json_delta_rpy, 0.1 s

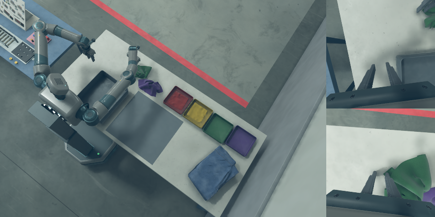R 775 -57 817, 0 2 -100, -7 -100 -2, 33. L 518 217 987, 0 0 -100, 4 -100 0, 40. Base. Camera -121 -920 2976, 30 16 -94, 58 -81 5

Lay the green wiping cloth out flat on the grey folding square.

{}
